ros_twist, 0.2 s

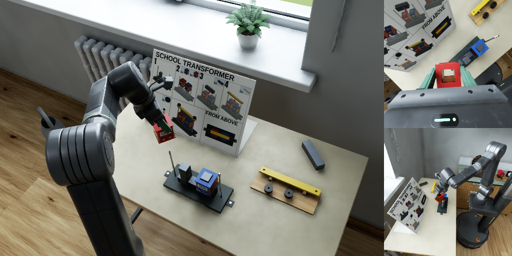R 506 260 261, 26 -16 -95, -54 -84 0, 58. Base. Camera 11 -308 1110, 47 43 -77, 58 -81 -10

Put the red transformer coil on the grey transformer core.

twist: {linear: {x: -0.029, y: -0.100, z: -0.001}, angular: {x: 0.00, y: 0.00, z: -0.71}}
gripper: {position: 0.048}
cmd_vel: {linear: {x: 0.000, y: 0.000}, angular: {z: 0.00}}
